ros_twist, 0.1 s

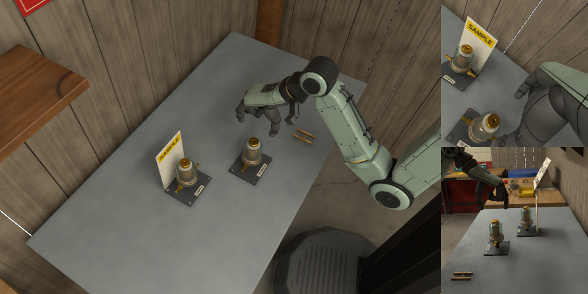R 481 -115 204, 0 -1 -100, 96 -26 0, 53, tips 19 7 149, 19 106 150, 8 53 90, -13 48 80. Camera 414 503 974, 16 -55 -82, -96 -27 0

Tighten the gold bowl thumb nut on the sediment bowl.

twist: {linear: {x: 0.000, y: 0.000, z: 0.000}, angular: {x: 0.00, y: 0.00, z: 0.00}}
gripper: {position: 0.054}
thumb: {thumb_x: 0.000, thumb_y: 0.000, thumb_z: 0.000}
index: {index_x: 0.000, index_y: 0.000, index_z: 0.000}
middle: {middle_x: 0.000, middle_y: 0.000, middle_z: 0.000}
ring: {ring_x: 0.000, ring_y: 0.000, ring_z: 0.000}
